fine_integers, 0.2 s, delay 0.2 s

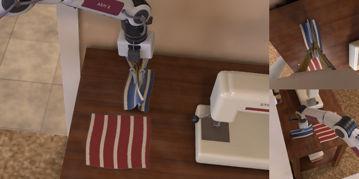R 618 315 64, 12 -1 -99, 99 -10 12, 2. Camera 604 -585 1117, 0 63 -78, 99 8 7
61825,31519,6431,22668,20477,1308,237

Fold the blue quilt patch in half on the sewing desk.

56218,32358,7163,22448,20310,1475,513
